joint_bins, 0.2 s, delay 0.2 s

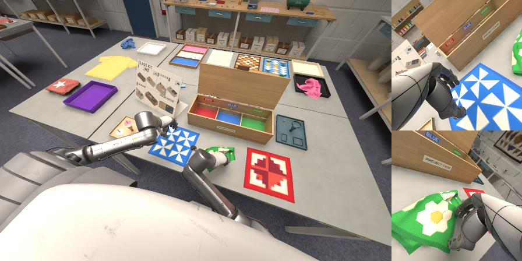R joints 8 -3 -61 94 -33 -109 98, 420 13 31, 1 -2 -100, 72 -69 2, 63, tips 12 12 134, 25 91 136, 6 90 136, -12 92 132. L joints 0 55 -33 126 18 -61 44, 487 319 102, 0 0 -100, -98 18 0, 59, tips 12 -13 134, 25 -88 136, 7 -88 135, -11 -89 132. Torso joints 855. Base. Head 20 54. Camera 121 28 743, 54 20 -82, 34 -94 0

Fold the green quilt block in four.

131 130 124 126 133 128 134 155 128 128 128 128 128 128 128 128 128 128 128 128 128 128 128 128 128 128 128 146 128 128 128 128 128 128 128 128 128 128 128 128 127 128 128 128 128 128
